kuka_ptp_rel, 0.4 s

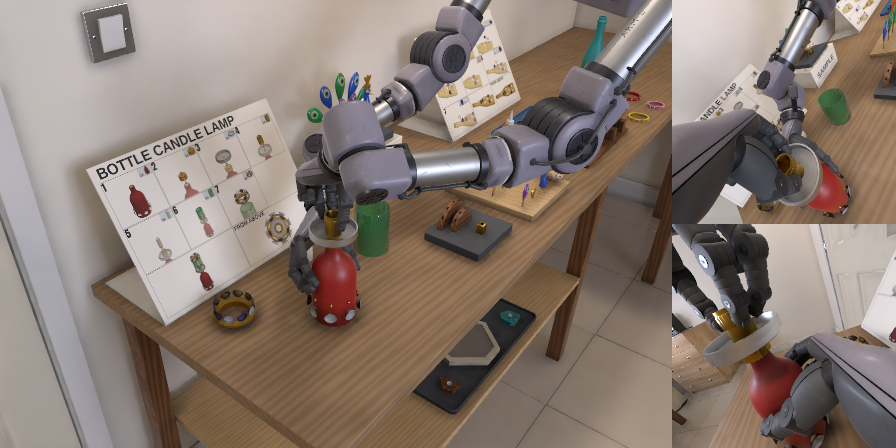R joints 33 -13 35 65 -48 -26, 561 92 90, -22 84 -50, 97 25 0, 73, tips 15 4 125, 25 91 126, 5 93 125, -15 90 122, -37 88 109. L joints 35 3 60 -141 93 94, 561 94 206, 0 0 -100, -5 100 0, 29, tips 19 -25 124, 22 -68 125, 5 -69 124, -11 -40 62, -27 -38 56. Torso joints 548. Base. Camera 851 900 742, -29 -79 -54, -94 35 -1

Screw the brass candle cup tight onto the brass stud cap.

R: PTP_REL {A1 0.11, A2 0.02, A3 -0.15, A4 0.07, A5 0.02, A6 -0.08}
R: GRIP(58.1)
R: SET_index({index_x -0.1, index_y 1.3, index_z 0.8})
L: PTP_REL {A1 -10.67, A2 -0.84, A3 18.76, A4 -8.77, A5 -12.75, A6 33.52}
L: GRIP(33.1)
L: SET_thumb({thumb_x -1.4, thumb_y 0.6, thumb_z 0.6})
L: SET_index({index_x 0.3, index_y -1.5, index_z 0.5})
L: SET_middle({middle_x 0.0, middle_y -0.6, middle_z 1.0})
L: SET_ring({ring_x 0.0, ring_y 0.0, ring_z 2.8})
L: SET_little({little_x 0.0, little_y 0.0, little_z 1.9})
